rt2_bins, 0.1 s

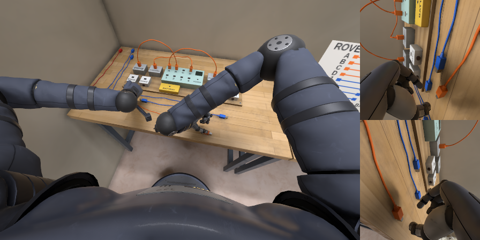R 379 -86 818, -12 -69 -71, 99 -16 0, 17, tips 15 25 125, 15 70 125, 6 43 74, -10 40 66, -22 39 60. L 513 286 819, 26 66 -71, -93 37 0, 17, tips 15 -24 124, 15 -69 125, 6 -44 74, -10 -40 66, -22 -39 60. Base. Camera 117 5 1297, 51 4 -86, 8 -100 0

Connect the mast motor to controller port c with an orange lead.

0 127 129 118 128 128 128 219 128 130 128 128 125 128 128 128 128 128 128 128 128 128 128 127 127 117 128 128 128 218 128 126 128 128 131 128 128 128 128 128 128 128 128 128 128 128 128 128
